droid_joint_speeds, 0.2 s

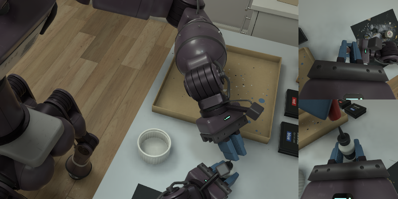R joints 80 50 -58 90 -86 12 -33, 798 -13 795, 46 84 -29, 88 -48 1, 32. L joints 95 45 -54 101 43 -65 -138, 798 -14 902, 61 -40 -69, -54 -84 0, 13. Torso joints 95. Camera 758 -436 1546, -23 59 -77, 93 37 0

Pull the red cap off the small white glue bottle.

[0.00, 0.00, 0.00, 0.00, 0.00, 0.00, 0.00, 0.23, 0.03, 0.14, 0.06, 0.33, 0.11, -0.24, 0.13, 1.00, 0.000]
